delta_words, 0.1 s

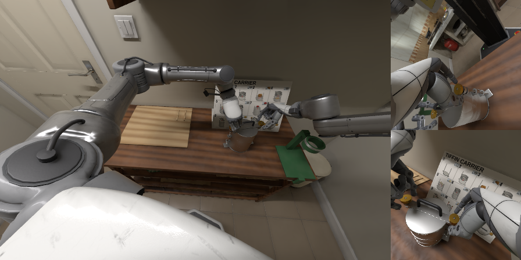R 329 482 433, -34 94 -5, -16 0 99, 22, tips 14 24 134, 16 78 136, 7 47 80, -11 44 71. L 179 481 409, 33 94 6, -16 -1 99, 22, tips 14 -24 134, 17 -78 136, 7 -47 79, -11 -44 71. Base. Head 25 51. Camera 658, 0 78 63, 100 0 0

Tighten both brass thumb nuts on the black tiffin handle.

R left 1 up 1 away 2 ccw 23 tipleft 1 close 1t500500500i500499500m500501500r500500500 L left 1 near 1 ccw 23 close 1t500500500i500500500m500500501r500500500 B500500500
